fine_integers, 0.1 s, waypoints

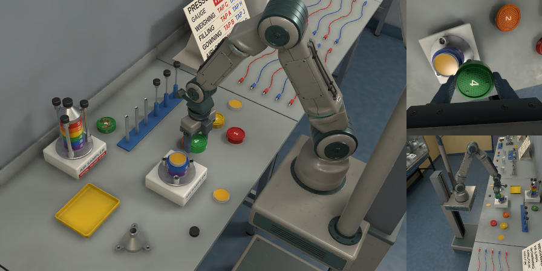R 435 80 170, 0 0 -100, -19 -98 1, 69. Base. Camera -51 996 1249, 32 -63 -71, -85 -52 8
43485,7972,16952,31224,-2962,-71,6878,0,0,0

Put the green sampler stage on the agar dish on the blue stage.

45845,11771,16952,30980,-5042,25,5872,-1,3,13
